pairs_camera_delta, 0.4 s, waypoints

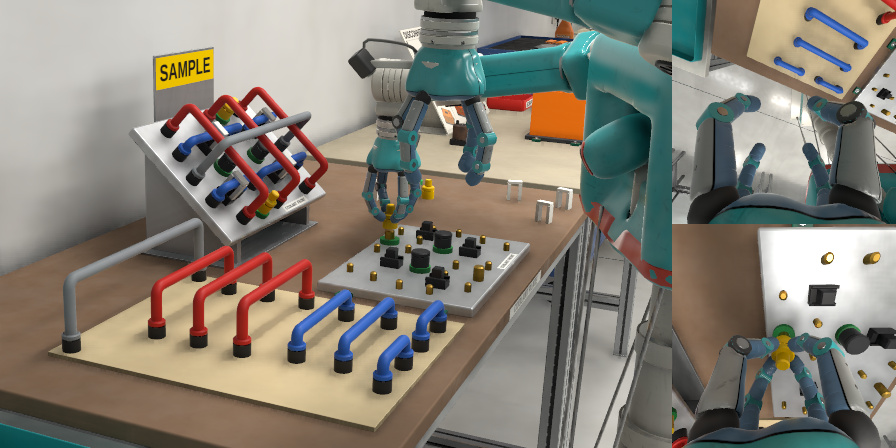R 89 -17 1590, -3 96 28, 36 27 -89, 18, tips 0 -16 122, 15 0 122, 0 15 122, -16 0 122. L 111 -61 1041, -3 96 28, -71 -22 67, 70, tips 0 42 123, 41 0 123, 0 -42 123, -41 0 123. Base. Camera 477, 3 -96 -27

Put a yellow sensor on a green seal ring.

R: position x=+0 y=+6 z=+1 grip=-15 thumb thumb_x=+0 thumb_y=+23 thumb_z=-16 index index_x=-32 index_y=+0 index_z=-24 middle middle_x=+0 middle_y=-34 middle_z=-26 ring ring_x=+32 ring_y=+0 ring_z=-25 | L: position x=+0 y=+0 z=+0 grip=-1 thumb thumb_x=+0 thumb_y=-1 thumb_z=+0 index index_x=+1 index_y=+0 index_z=+0 middle middle_x=+0 middle_y=-1 middle_z=+0 ring ring_x=-1 ring_y=+0 ring_z=+0 | base forward=+0 left=+0 turn_left=+0.0
